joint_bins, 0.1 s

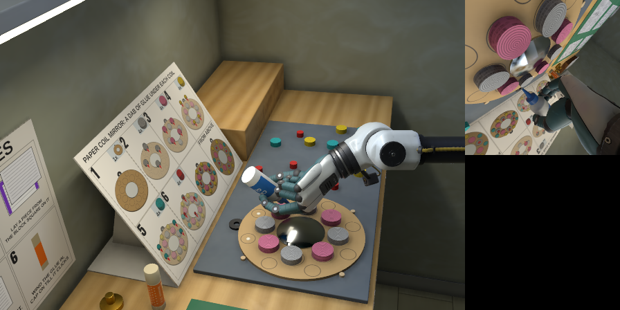R joints -10 20 106 39 -30 -126, 493 -317 96, 92 -34 -19, 24 87 -42, 29, tips 15 23 124, 23 66 125, 7 67 125, -10 42 56, -22 42 51. Torso joints 435. Base. Camera 465 486 684, 10 -84 -53, -99 -8 -7

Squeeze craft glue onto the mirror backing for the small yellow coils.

118 127 136 122 130 132 37 128 128 128 128 128 128 128 128 128 128 128 128 128 128 128 128 128 128 128
